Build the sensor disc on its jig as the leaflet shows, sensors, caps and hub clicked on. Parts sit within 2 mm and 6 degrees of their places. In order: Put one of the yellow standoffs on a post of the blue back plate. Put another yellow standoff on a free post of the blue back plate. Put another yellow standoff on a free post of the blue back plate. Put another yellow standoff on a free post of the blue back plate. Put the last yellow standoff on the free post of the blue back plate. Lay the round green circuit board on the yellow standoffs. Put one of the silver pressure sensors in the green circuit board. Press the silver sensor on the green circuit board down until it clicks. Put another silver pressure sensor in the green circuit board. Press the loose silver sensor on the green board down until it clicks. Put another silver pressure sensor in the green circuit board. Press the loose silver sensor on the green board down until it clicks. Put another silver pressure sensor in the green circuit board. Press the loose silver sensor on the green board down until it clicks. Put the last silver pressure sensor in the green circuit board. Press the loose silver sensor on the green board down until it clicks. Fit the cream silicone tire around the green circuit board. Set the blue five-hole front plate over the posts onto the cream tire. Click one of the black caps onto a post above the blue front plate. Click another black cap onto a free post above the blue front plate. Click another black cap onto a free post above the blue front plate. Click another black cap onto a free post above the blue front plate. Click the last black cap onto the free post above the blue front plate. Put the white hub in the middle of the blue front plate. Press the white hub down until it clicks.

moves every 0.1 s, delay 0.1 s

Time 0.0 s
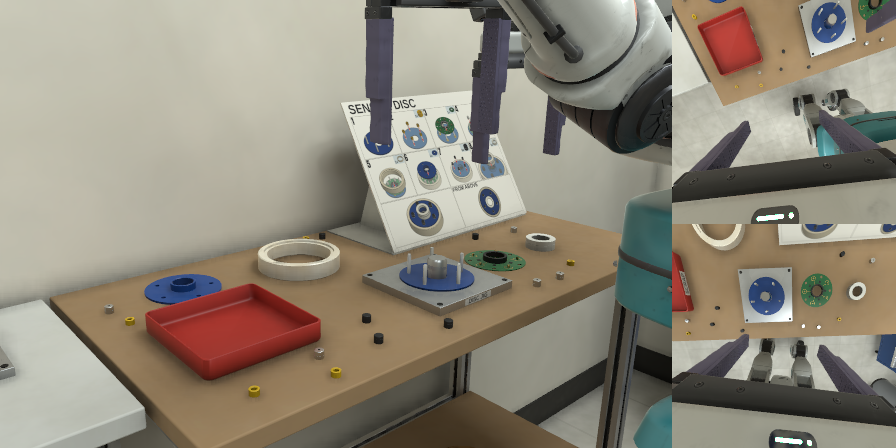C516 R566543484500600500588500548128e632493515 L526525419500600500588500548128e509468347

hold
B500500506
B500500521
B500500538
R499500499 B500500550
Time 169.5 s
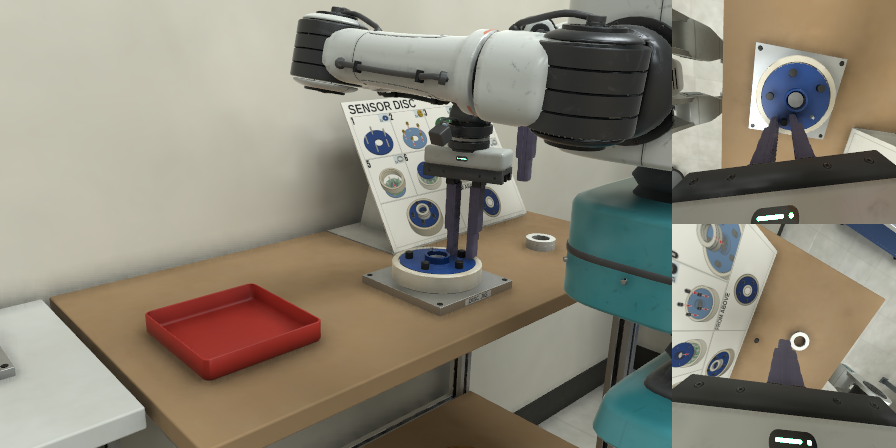C516 R590567553500600500584500445000e664508544 L551586498500600500416499554022e498505446

R495504500500495500527 L498484499
R490508500500491500500 L490480496
R486511501500487500500 L480480492
R483514501500484500500 L467486487
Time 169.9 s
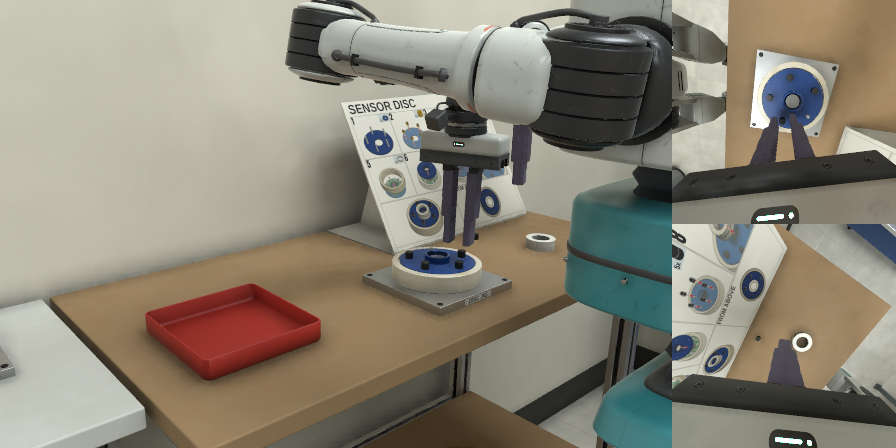C516 R587570553500600500589500454002e662509544 L548579497499600500416499554022e497502444

R482515501500483500500 L456493483
R482515501500483500500 L450497481
R482514501500483500500 L449499480e478498461
R482514502500483501500 L450498480499500500500e482496462
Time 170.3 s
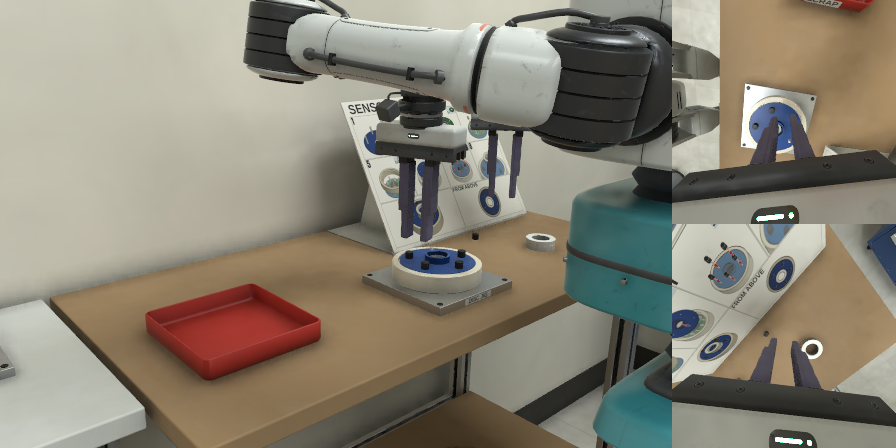C516 R580575554501600500597499475027e654511545 L531576491500600501416499554022e487500430

R482514502500483501500 L450495481
R484514501500484500500 L450493481
R485513500500486500500 L450492481
R488509501501490501500 L450492481
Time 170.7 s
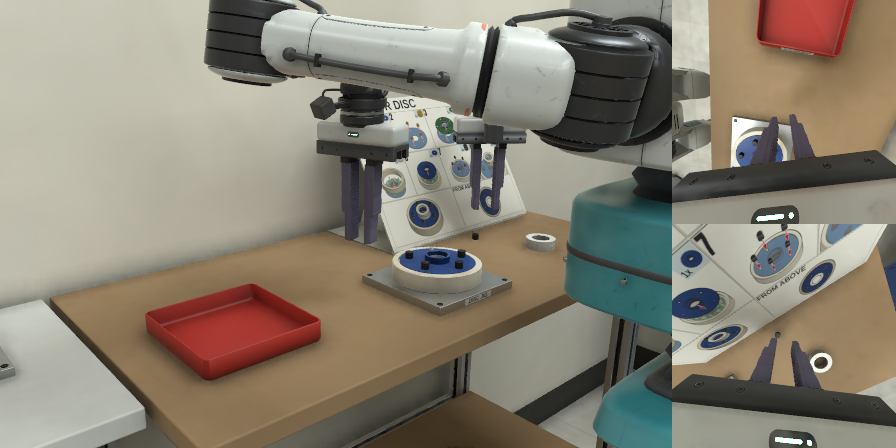C516 R571582554501600499600499503027e647514545 L507574481500600500416500554022e480500414

R493505501501494501500 L450492481
R497502500500497500500 L450491481
R499501500500499500500 L450491480
L453492481
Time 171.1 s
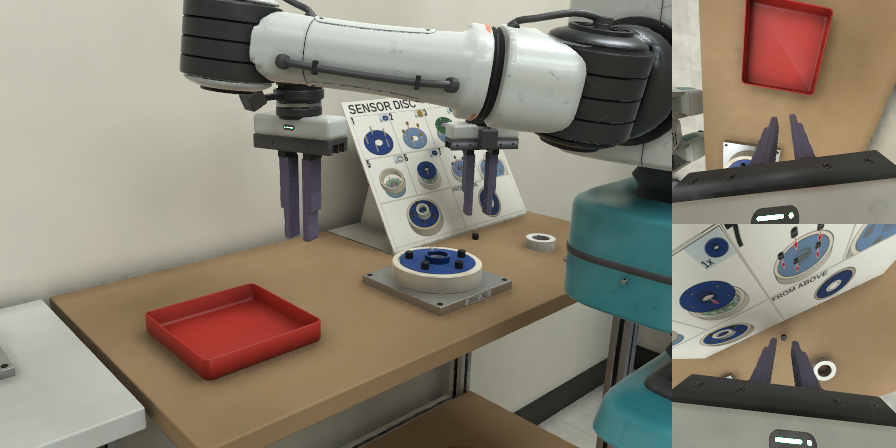C516 R569584554500600500599500512027e643515545 L485570473500600500416500554022e477500400

L457493483e500496483
L468495488e500497490
L480497493
L490499496
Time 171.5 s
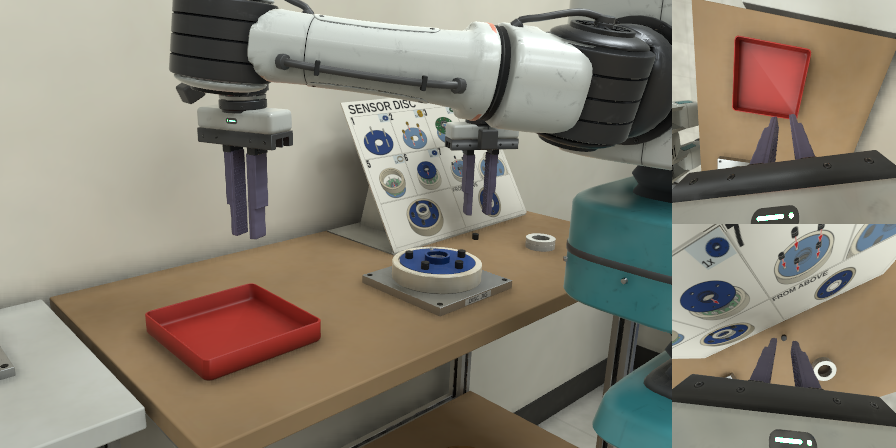C516 R569584554500600500599500512027e643515545 L469567467500600500416500554022e476500392

hold
hold
hold
hold
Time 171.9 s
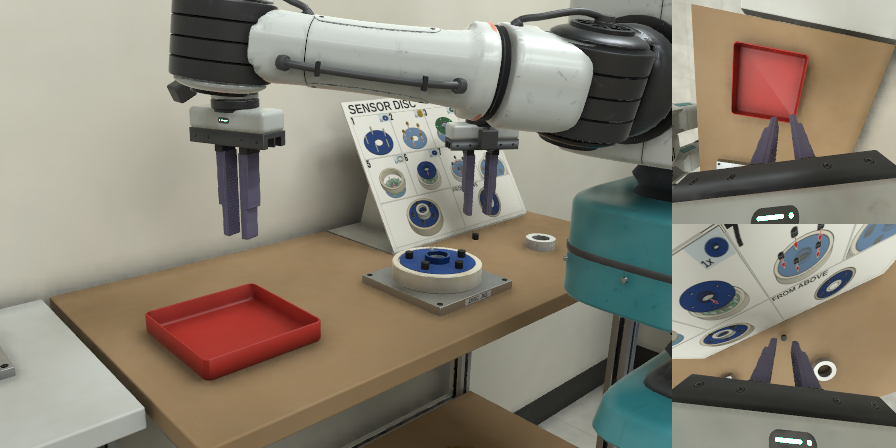C516 R569584554500600500599500512027e643515545 L467567466500600500416500554022e476500391

hold
L501500501
hold
hold
hold
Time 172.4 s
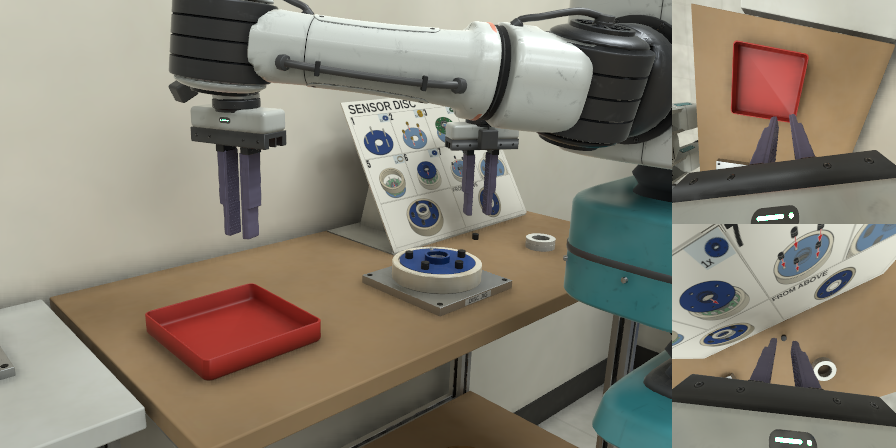C516 R569584554500600500599500512027e643515545 L467567466500600500416500554022e476500392

R500509500
R500518500
R500524500
R500523500
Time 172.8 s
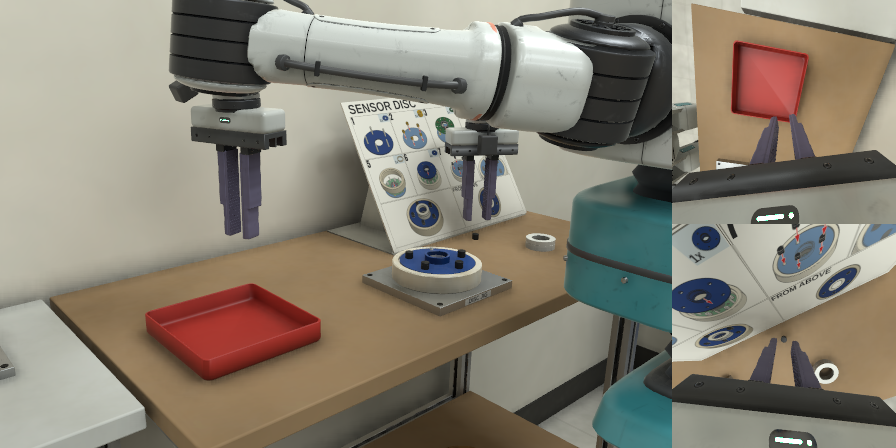C516 R569588554500600500599500512027e643516545 L467567466500600500416500554022e476500392

R500519499
R499512500
R500506500
hold
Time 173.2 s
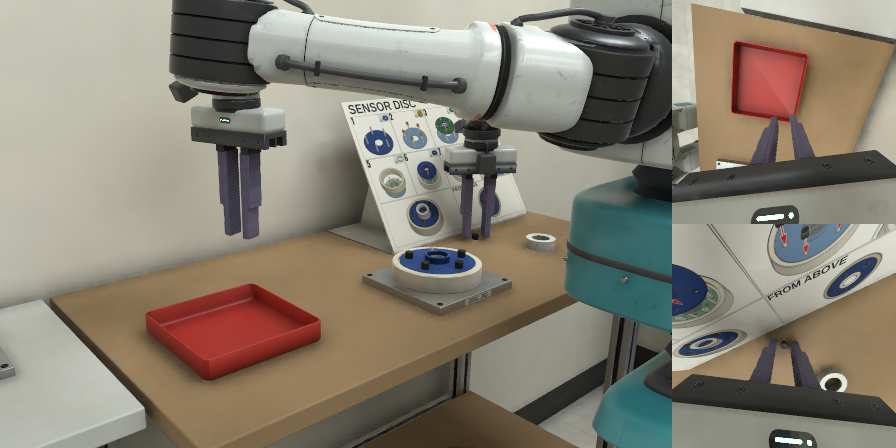C516 R569596554500600500599500512027e643520545 L467567466500600500416500554022e476500392

hold
R500500500500500500473
hold
hold
hold
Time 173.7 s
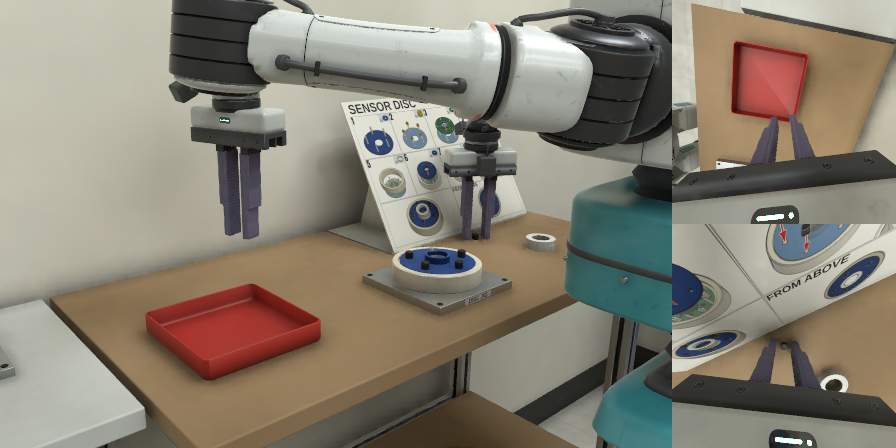C516 R569597554500600500599500512019e643520545 L467567466500600500416500554022e476500392

hold
hold
R500498500
R500493500
R500486500
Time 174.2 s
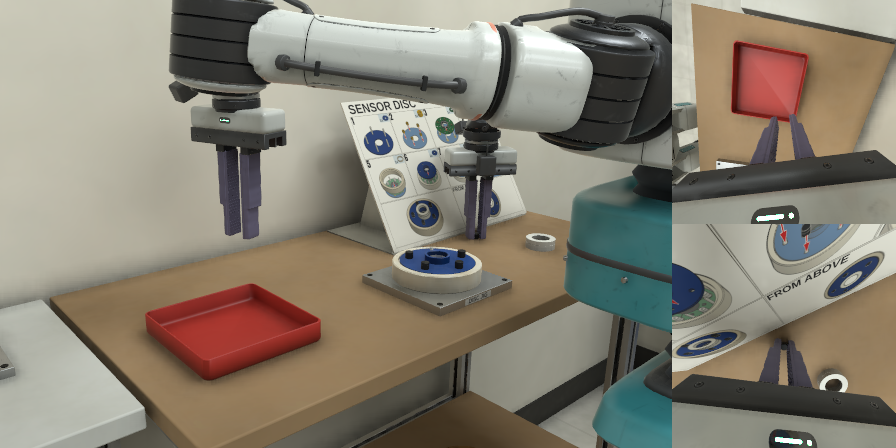C516 R569596554500600500599500512012e643520545 L467567466500600500416500554022e476500392

R499476499
R498469496
R493469487
R487474477
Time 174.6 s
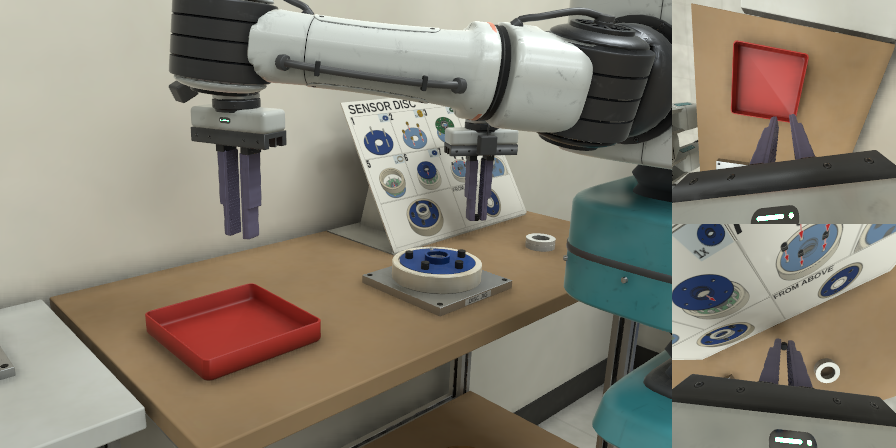C516 R568585553500600500599500511012e643516545 L467567466500600500416500554022e476500392

R481483468
R477492461
R476498458
R475500457e470499494
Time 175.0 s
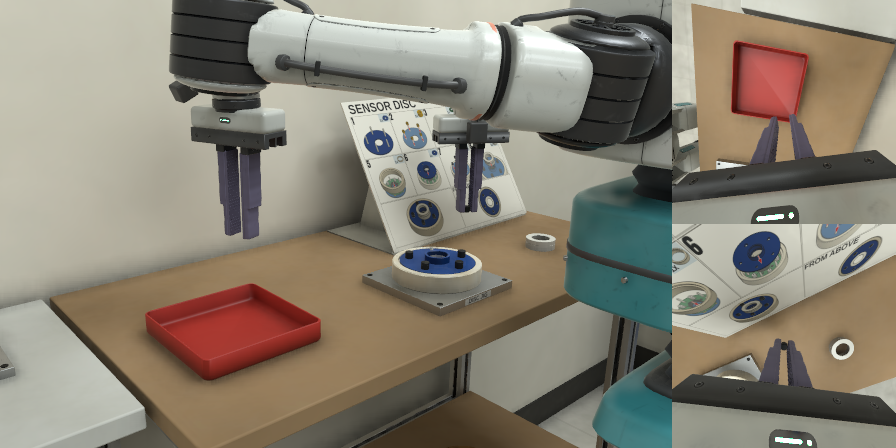C516 R559579538500600500599500512012e635513545 L467567466500600500416500554022e476500392

R475501457e471497493
R476500457e469498491
R476500458
R476501459
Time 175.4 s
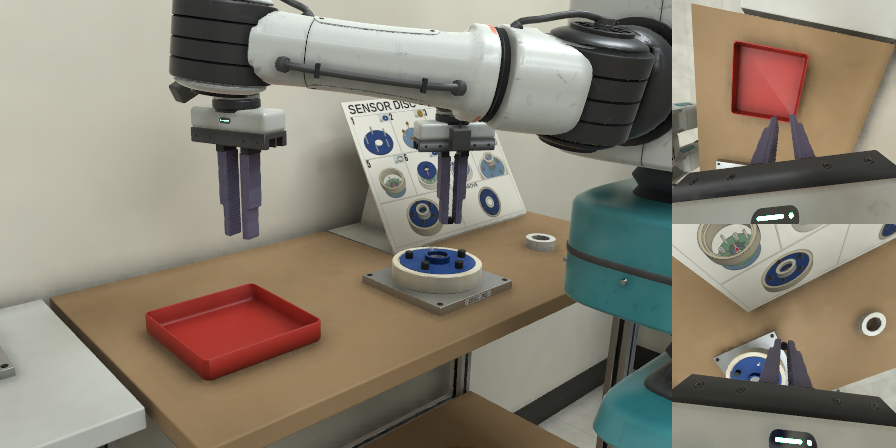C516 R550579522500600500599500512012e622512541 L467567466500600500416500554022e476500392

R480503465
R485505474
R491504485
R496503493
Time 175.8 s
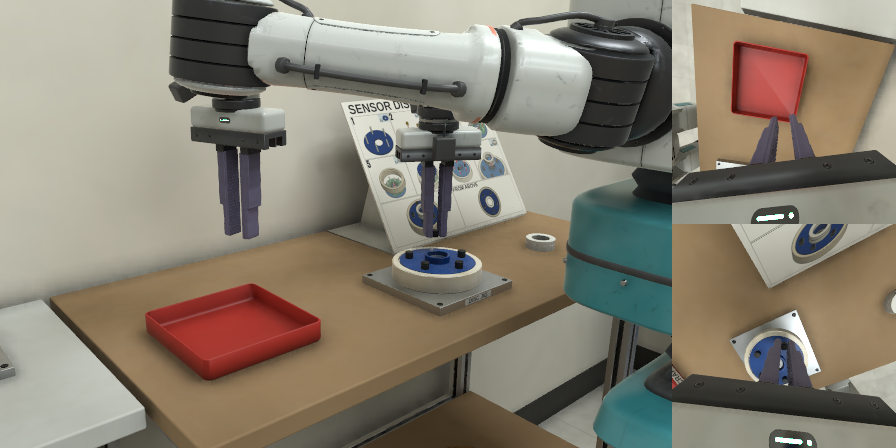C516 R541580507501600500599499511012e610513536 L467567466500600500416500554022e476500392

hold
hold
hold
R499502500
R499504500
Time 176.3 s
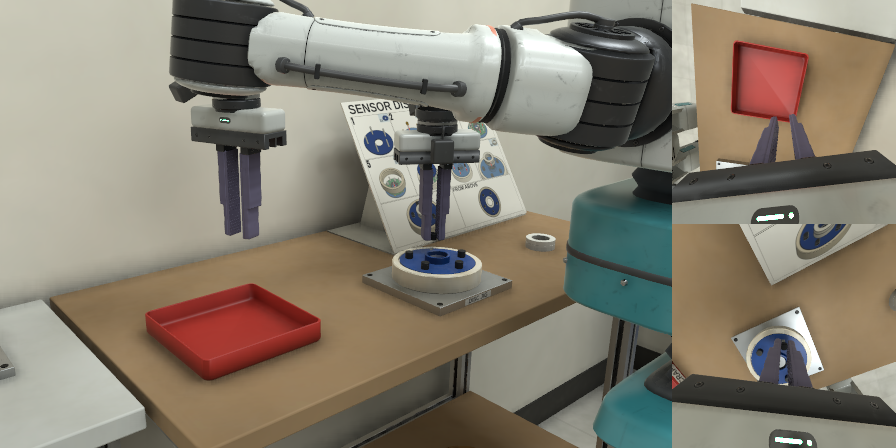C516 R540581505500600500599500512012e609514535 L467567466500600500416500554022e476500392

R499505500
R500506500
R500507500
R500508500
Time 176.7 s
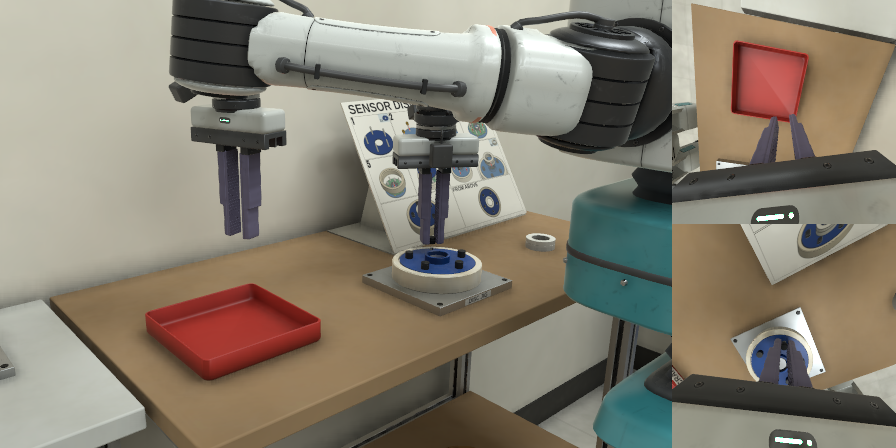C516 R539583505500600500599500512012e608515535 L467567466500600500416500554022e476500392

R500507500
R500505500
R500503500
hold
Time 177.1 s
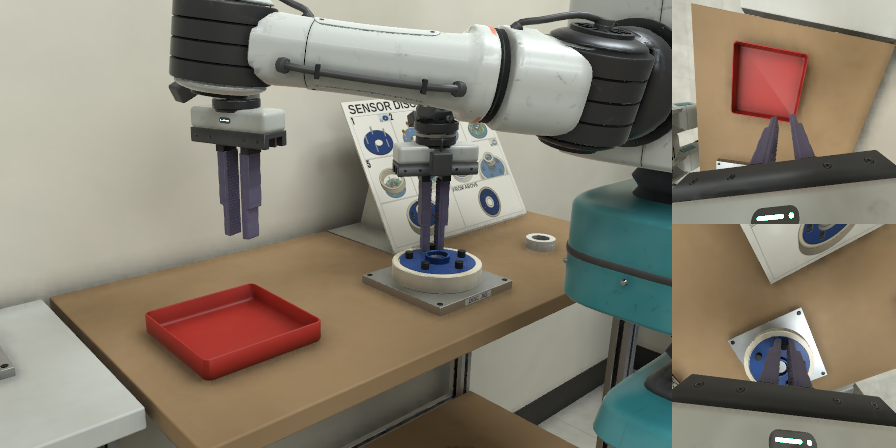C516 R540586505500600500599500512012e608516535 L467567466500600500416500554022e476500392

hold
R500503500
R500505500
R500506500
R500507500
R500506500
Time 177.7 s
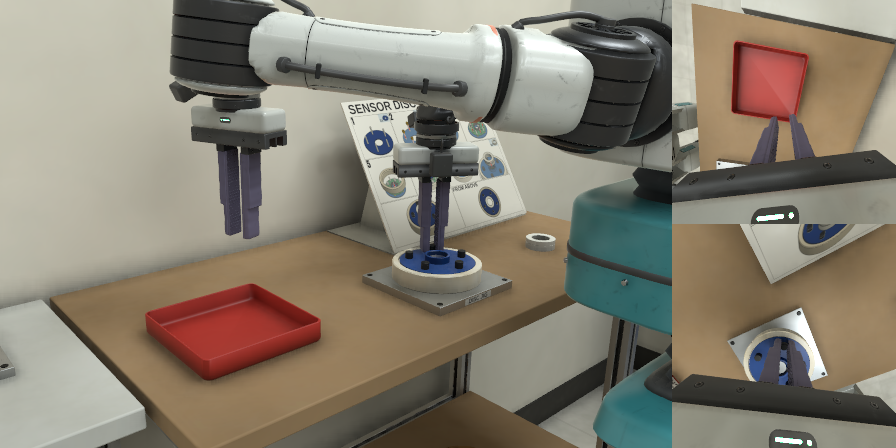C516 R540586505500600500599500512012e608516535 L467567466500600500416500554022e476500392

hold
hold
R500503500
R500501500500500500510
R500500500500500500509
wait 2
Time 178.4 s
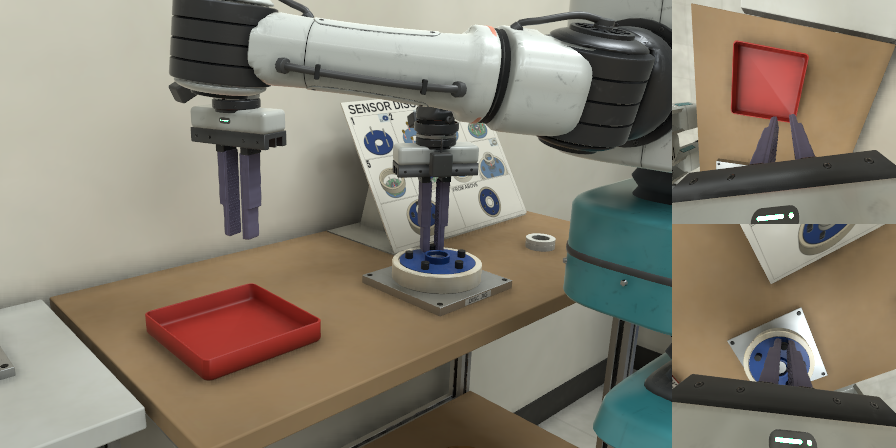C516 R540586505500600500599500512020e608516535 L467567466500600500416500554022e476500392

R500499500
R500494500
R501487501
R506482504
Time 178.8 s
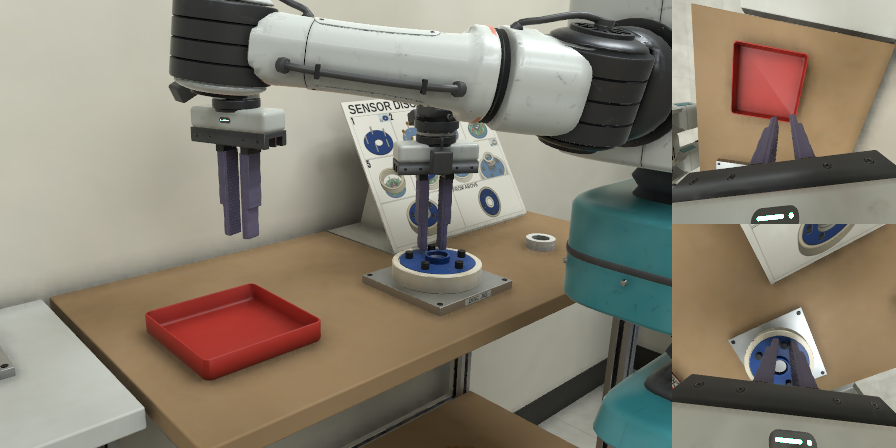C516 R540585505500600500599500512021e608516535 L467567466500600500416500554022e476500392

R513480509500500500540
R525485517500500500540
R536492523500500500540
R541497526499500499540
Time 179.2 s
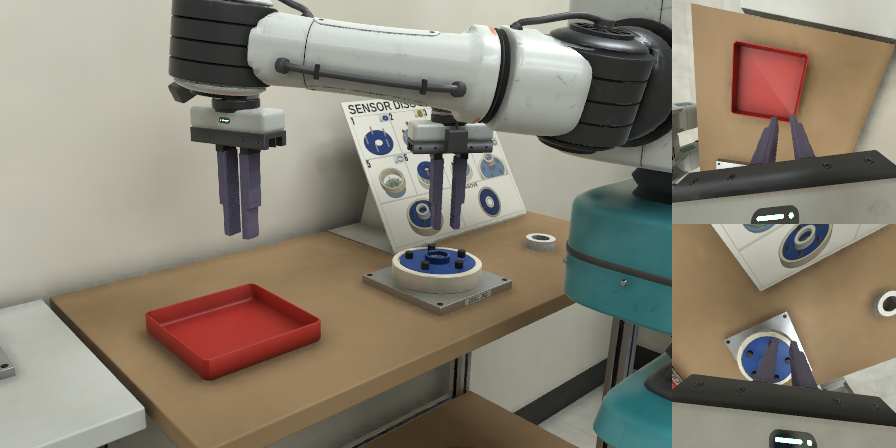C516 R548577510500600500599500511021e615512539 L467567466500600500416500554022e476500392

R542499528499499499540
R542500528500500499528
R543501528
R543501528
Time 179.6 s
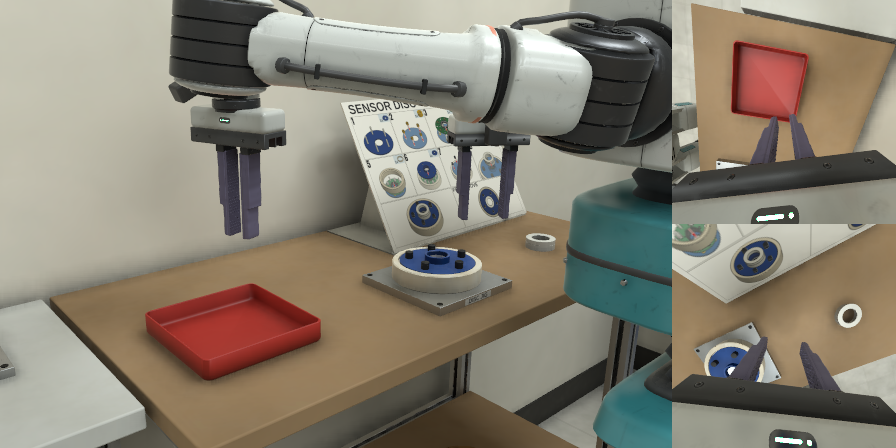C516 R566576522500600500599500512061e635512545 L467567466500600500416500554022e476500392

R542500528
R542500527
R542502527
R538509525
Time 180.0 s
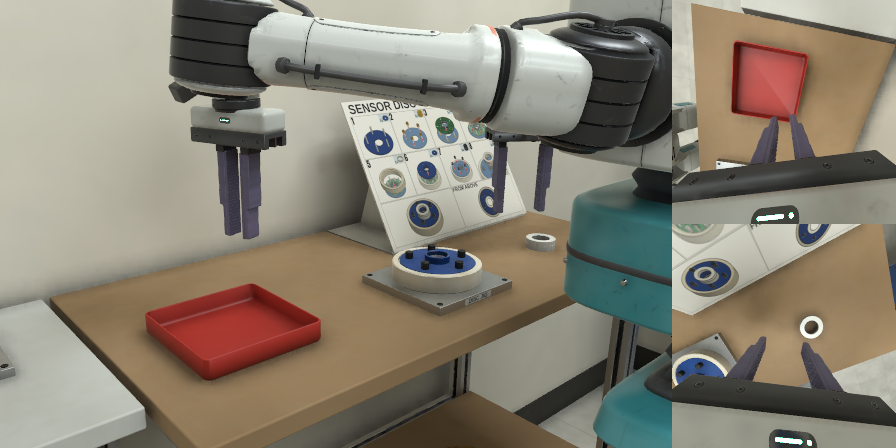C516 R585577534500600500599500512066e657512545 L467567466500600500416500554022e476500392

R531515521
R520517513
R509515506e510501497
R503509502
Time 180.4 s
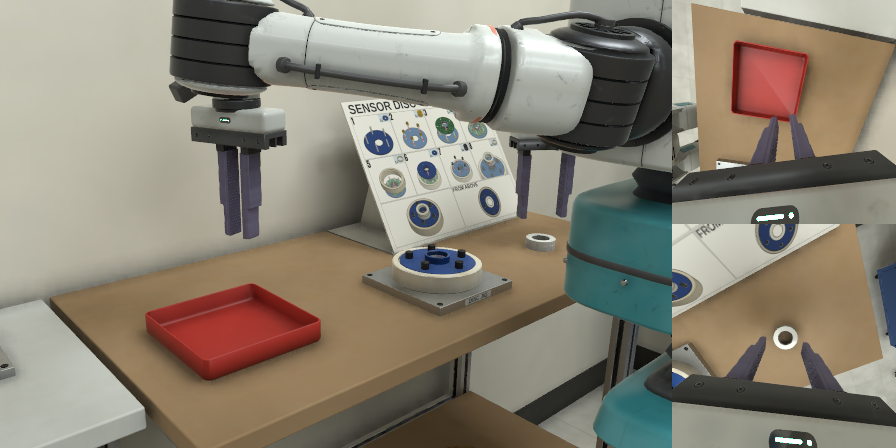C516 R596582542500600500599500512066e671514541 L467567466500600500416500554022e476500392

R501503500500500500500
hold
hold
R500506500
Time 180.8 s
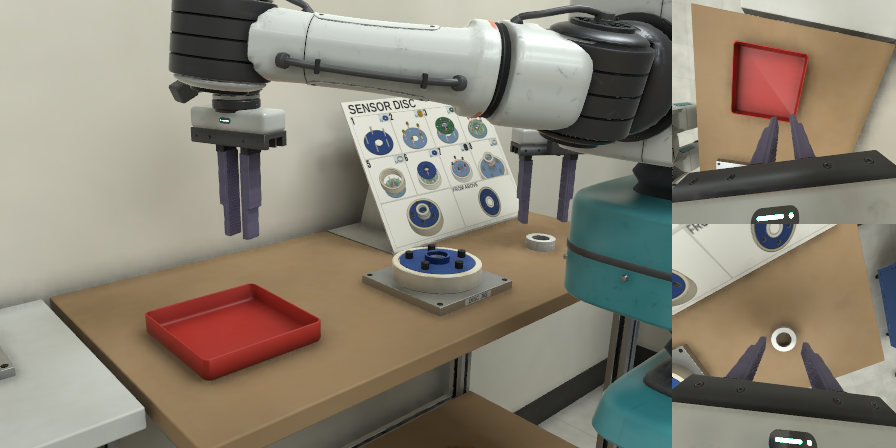C516 R597584542500600500599500512066e672514541 L467567466500600500416500554022e476500392

R499514500
R500518500
R500518500
R500515500
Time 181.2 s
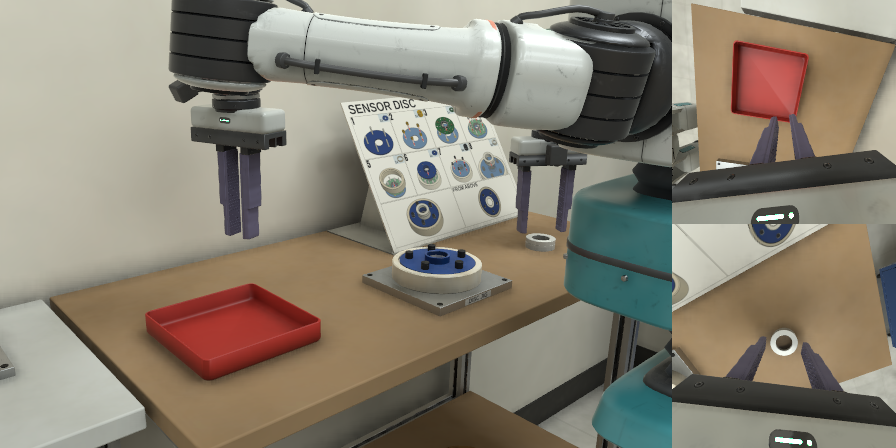C516 R597590542500600500599500512066e672516541 L467567466500600500416500554022e476500392

R500510499
R500505500
hold
hold
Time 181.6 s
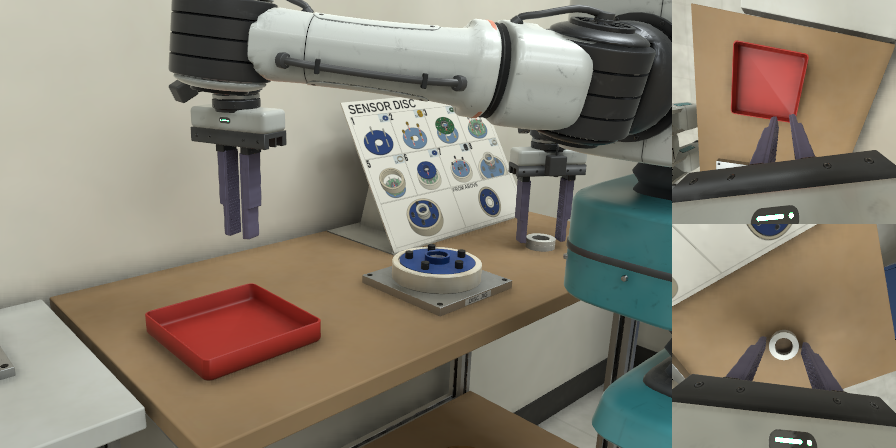C516 R597594542500600500599500512066e671517541 L467567466500600500416500554022e476500392

hold
R500499500500500500460
R500499500500500500460
R500500500500500500460
hold
R500500500500500500460
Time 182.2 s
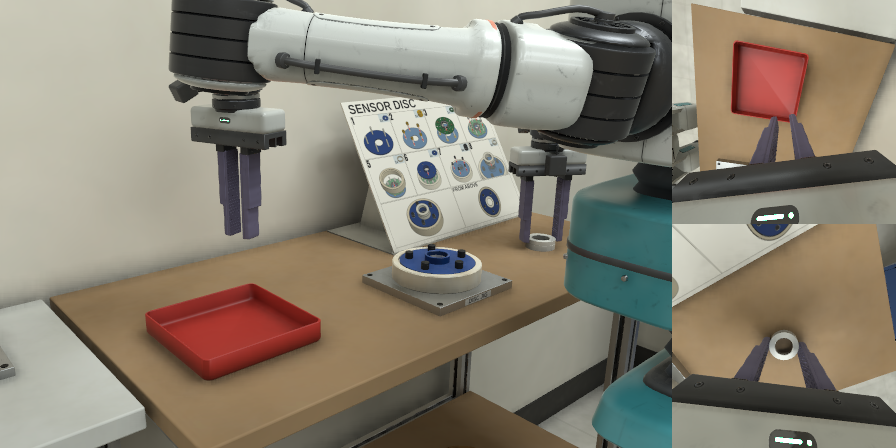C516 R597594542500600500599500512052e671517541 L467567466500600500416500554022e476500392

R500500500500500500490
R500496500500500500490
R500490500500500500490
R499480499
R498469498
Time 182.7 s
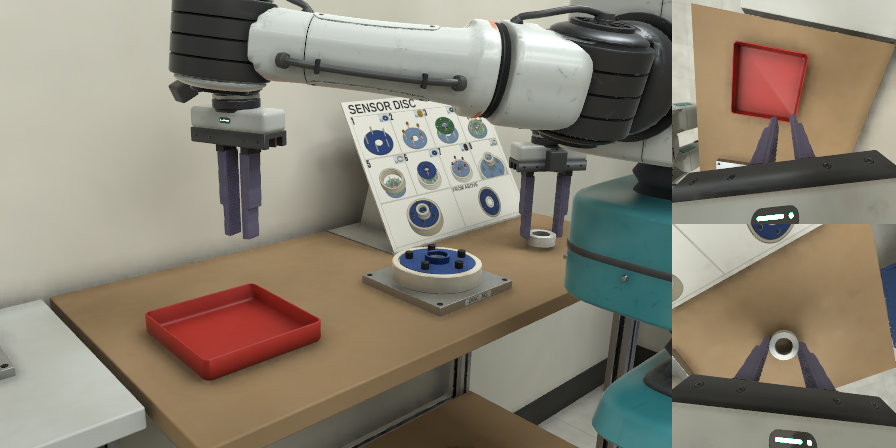C516 R597591542500600500599500512052e672517541 L467567466500600500416500554022e476500392

R492466493
R482471484
R471480476e468492509
R464490470e460493509
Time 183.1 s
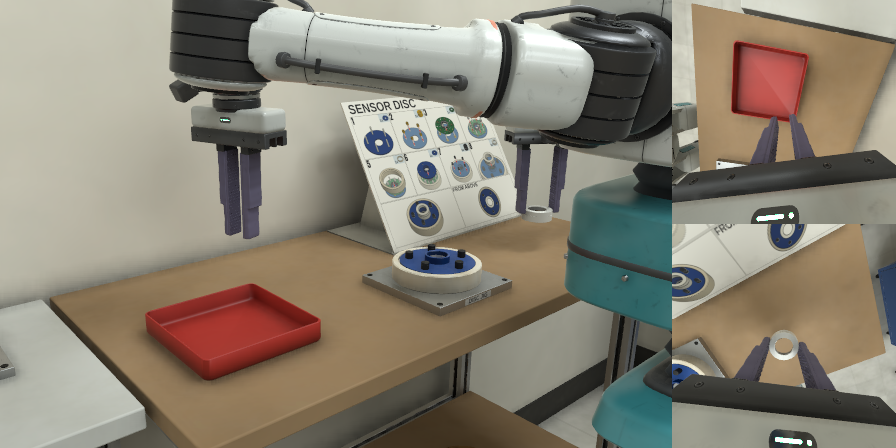C516 R591578537500600500599500512052e668513542 L467567466500600500416500554022e476500392

R461497467
R461500466
R461501466
R460500466
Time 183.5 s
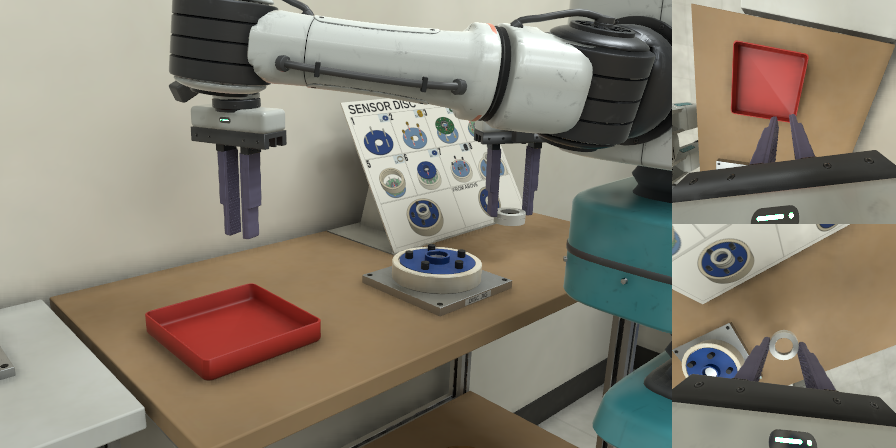C516 R574576523501600500599499512052e648512545 L467567466500600500416500554022e476500392

R460500466
R460500466
R460500466
R461500466
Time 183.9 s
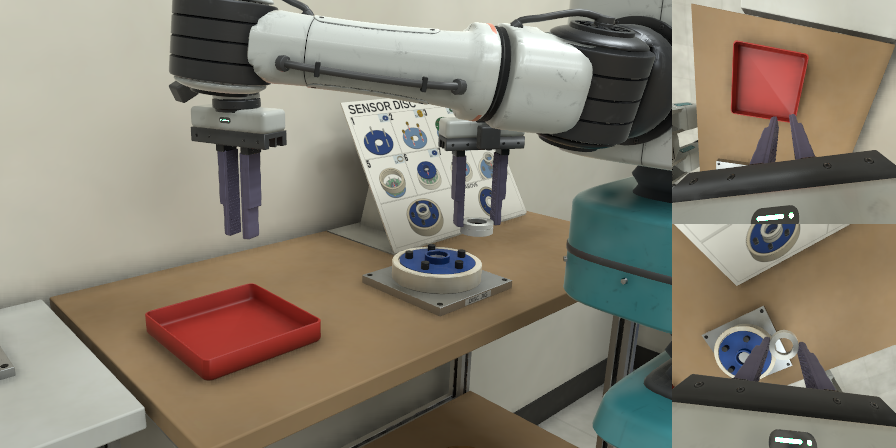C516 R557576508501600500599499512052e626512543 L467567466500600500416500554022e476500392

R464501469
R469503474
R479505482
R489504491
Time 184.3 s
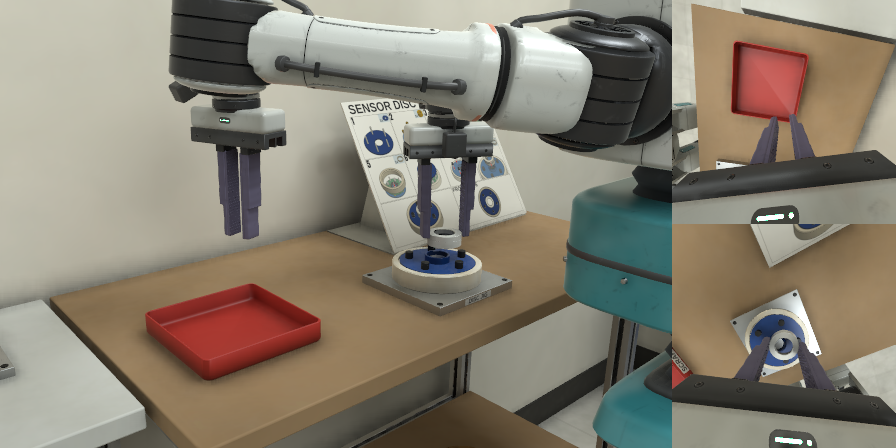C516 R543577496501600500599499512052e607513535 L467567466500600500416500554022e476500392

R496502497
R499501499
hold
hold
R500502500
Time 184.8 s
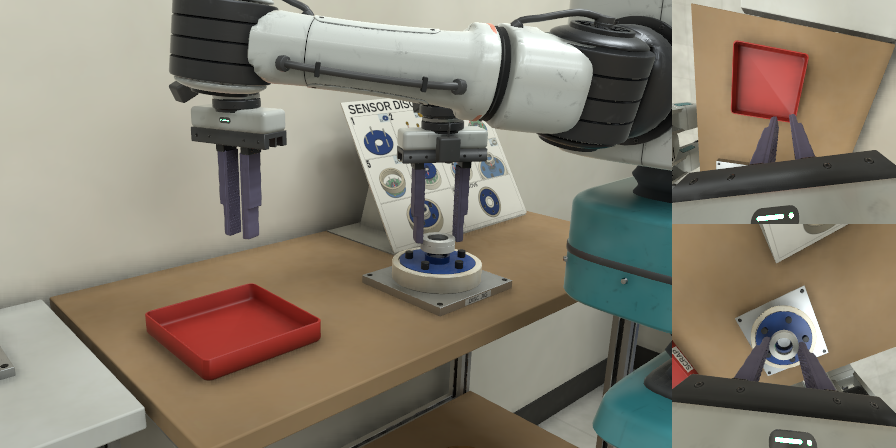C516 R540578494500600500599500512052e604513533 L467567466500600500416500554022e476500392

R500504500
R500507500
R500508500
R500507500
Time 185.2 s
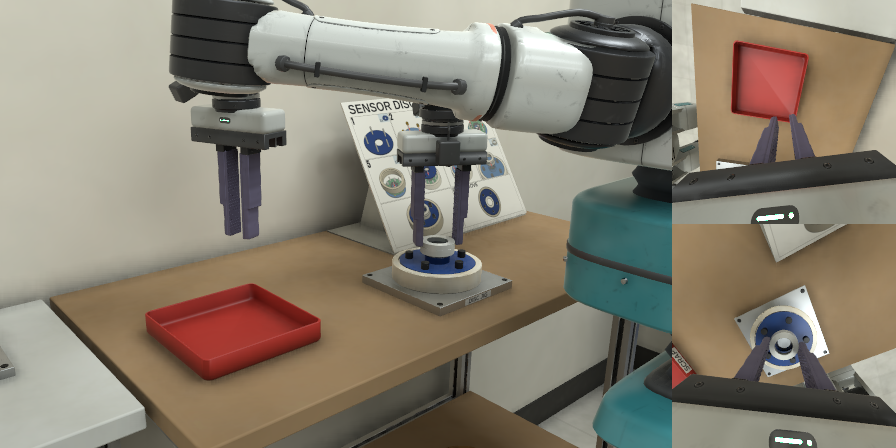C516 R540580494500600500599500512052e604514533 L467567466500600500416500554022e476500392

R500505500
R500504500
R500504500
hold
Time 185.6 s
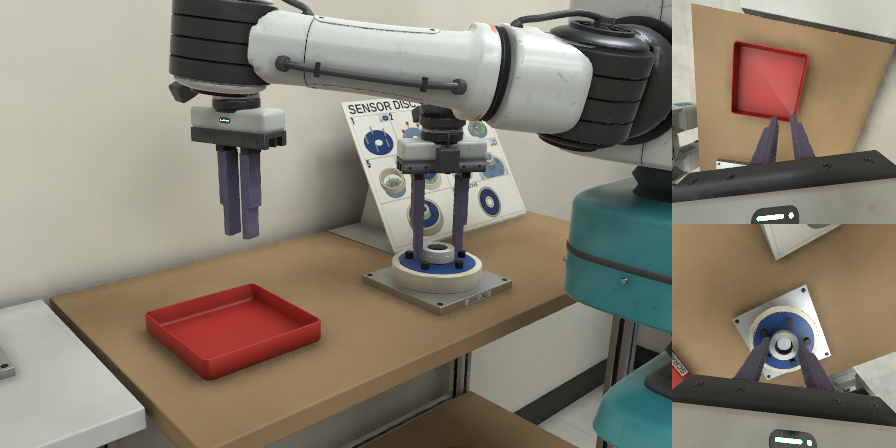C516 R540582494500600500599500512052e604515533 L467567466500600500416500554022e476500392

hold
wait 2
R500501500500500500510
R500501500500500500509
hold
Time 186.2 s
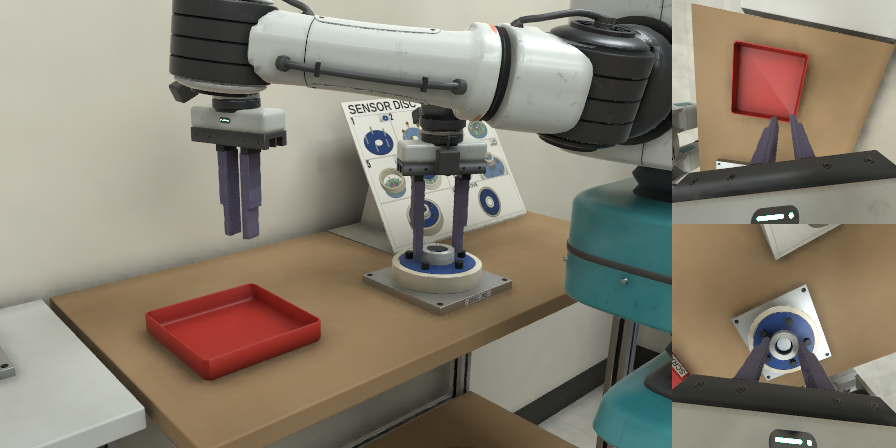C516 R540583494500600500599500512054e604516533 L467567466500600500416500554022e476500392

hold
R500497500
R500492500
R500491500
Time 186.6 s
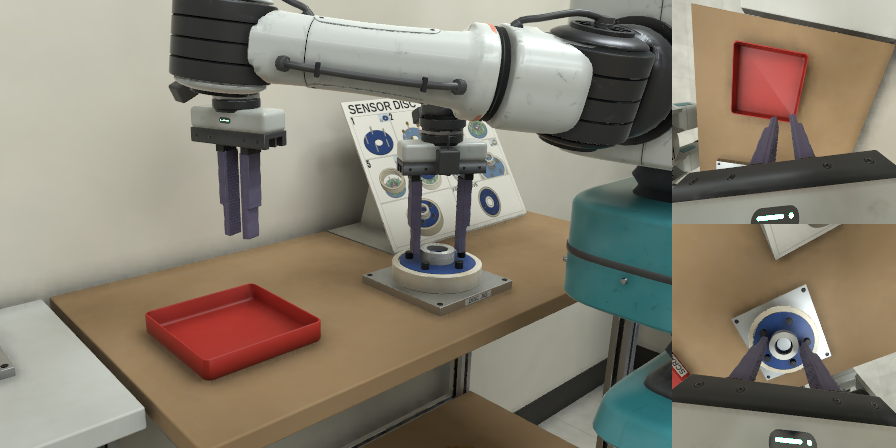C516 R540582494500600500599500512061e604516533 L467567466500600500416500554022e476500392

R500495500
hold
hold
R500500500500500500475
hold
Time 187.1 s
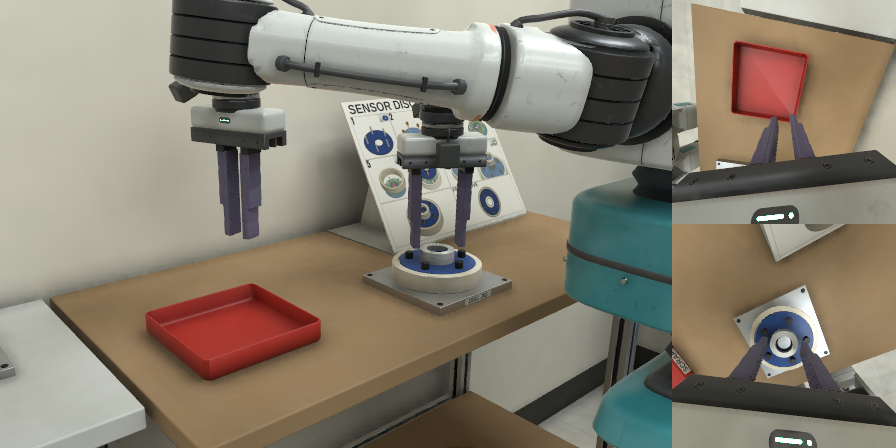C516 R540580494500600500599500512061e604514533 L467567466500600500416500554022e476500392

hold
hold
hold
R500502500
R500504500
